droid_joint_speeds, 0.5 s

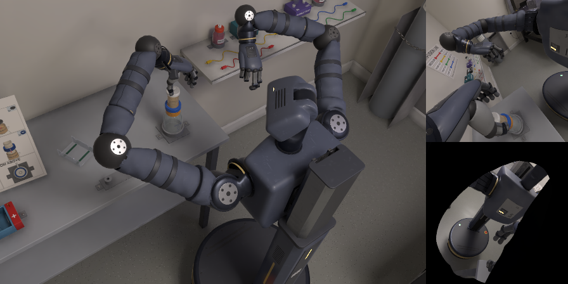R joints 118 37 -90 95 -28 106 92, 370 -130 1063, 0 0 -100, -94 34 0, 44, tips 15 18 125, 23 76 125, 6 76 125, -10 40 66, -21 39 60. L joints 137 48 -106 99 146 -75 -38, 423 129 1111, 1 0 -100, -1 100 -1, 60, tips 15 -9 124, 21 -84 126, 4 -84 125, -12 -85 122, -27 -87 109. Torso joints 548. Base. Camera -382 665 2063, 47 -41 -78, -58 -81 8

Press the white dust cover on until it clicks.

[0.00, 0.00, 0.00, 0.00, 0.00, 0.00, 0.00, 0.55, 0.000, 0.000, 0.000, 0.000, 0.000, 0.000, 0.000, 0.000, 0.000, 0.000, 0.000, 0.000, 0.000, 0.000, 0.000, 0.05, 0.08, 0.04, 0.10, 0.00, -0.02, 0.07, 0.38, 0.000, 0.000, 0.000, 0.000, 0.000, 0.000, 0.000, 0.000, 0.000, 0.000, 0.000, 0.000, 0.000, 0.000, 0.000, 0.000, 0.000, 0.000, 0.000]
